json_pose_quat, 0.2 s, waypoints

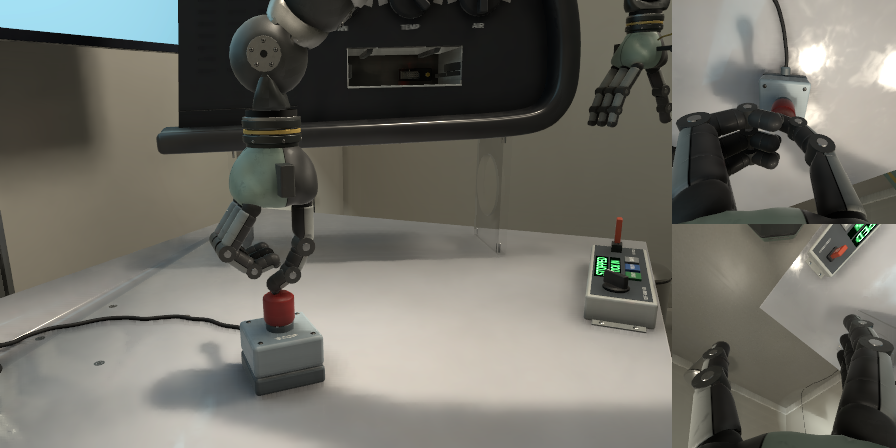R 559 18 253, 0 0 -100, 0 100 0, 126, tips 0 -75 145, 23 74 147, 0 74 147, -23 74 147. L 323 749 111, 0 1 -100, 5 -100 -1, 0, tips 0 -3 142, 23 -11 108, 0 -11 108, -23 -11 108. Camera -224 860 308, 92 -30 -24, -32 -95 -2
{"right": {"position": [0.559, 0.018, 0.253], "rotation": [0.001, 0.000, -1.000, 0.001], "gripper": 0.126, "thumb": [0.000, -0.075, 0.145], "index": [0.023, 0.074, 0.147], "middle": [0.000, 0.074, 0.147], "ring": [-0.023, 0.074, 0.147]}, "left": {"position": [0.323, 0.749, 0.111], "rotation": [0.005, -1.000, -0.024, -0.001], "gripper": 0.000, "thumb": [0.000, -0.003, 0.142], "index": [0.023, -0.011, 0.108], "middle": [0.000, -0.011, 0.108], "ring": [-0.023, -0.011, 0.108]}}

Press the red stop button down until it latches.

{"right": {"position": [0.560, 0.020, 0.253], "rotation": [0.001, 0.000, -1.000, 0.002]}, "left": {"position": [0.322, 0.750, 0.113], "rotation": [0.002, -1.000, -0.024, 0.000], "thumb": [0.000, 0.004, 0.147], "middle": [0.000, -0.012, 0.108]}}
